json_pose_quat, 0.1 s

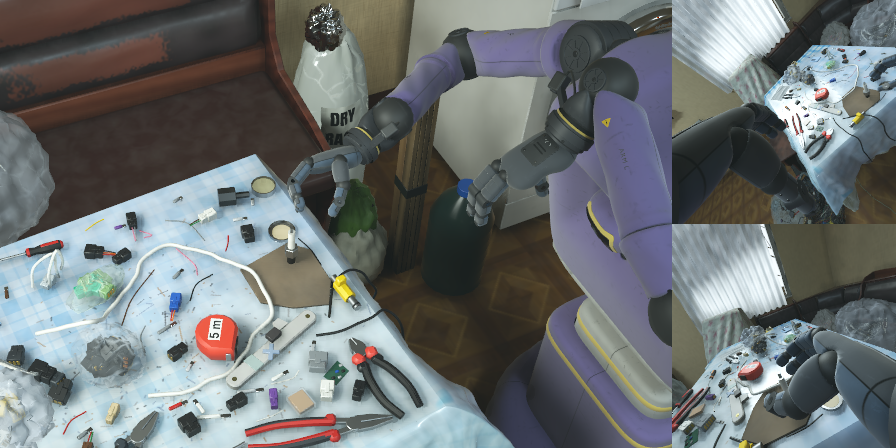R 613 -277 111, 52 72 -45, 84 -53 12, 38, tips 17 13 105, 26 67 107, 7 67 107. L 468 2 329, 0 0 -100, -100 0 0, 83, tips 17 11 104, 26 -92 107, 7 -92 107. Camera 1133 733 1315, -33 -59 -74, -90 44 4
{"right": {"position": [0.613, -0.277, 0.111], "rotation": [0.207, -0.732, -0.437, -0.480], "gripper": 0.038, "thumb": [0.017, 0.013, 0.105], "index": [0.026, 0.067, 0.107], "middle": [0.007, 0.067, 0.107]}, "left": {"position": [0.468, 0.002, 0.329], "rotation": [0.000, -0.707, 0.707, 0.002], "gripper": 0.083, "thumb": [0.017, 0.011, 0.104], "index": [0.026, -0.092, 0.107], "middle": [0.007, -0.092, 0.107]}}

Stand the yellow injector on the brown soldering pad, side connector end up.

{"right": {"position": [0.613, -0.263, 0.112], "rotation": [0.186, -0.735, -0.491, -0.428], "thumb": [0.017, 0.014, 0.106], "index": [0.026, 0.067, 0.106], "middle": [0.007, 0.067, 0.106]}, "left": {"position": [0.468, 0.003, 0.328], "rotation": [0.000, -0.707, 0.707, 0.001]}}
